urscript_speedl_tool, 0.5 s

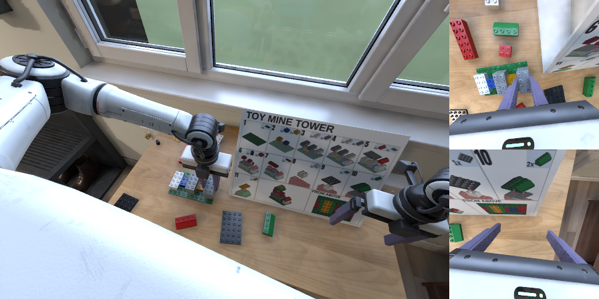R 375 524 127, 0 100 0, 93 0 -38, 128. L -47 540 271, 0 100 1, 97 0 -26, 30. Base. Head 22 52. Camera 590, 0 79 61, 100 0 0

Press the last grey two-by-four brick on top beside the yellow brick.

speedl(in_tool([0.000, 0.000, 0.000, 0.00, 0.00, 0.00]), a=5) # right
rq_move(0) # right
speedl(in_tool([0.003, -0.001, 0.002, 0.00, 0.00, 0.00]), a=5) # left
rq_move(218) # left
set_base([0.000, 0.000, 0.000])
set_head([0.00, 0.00])
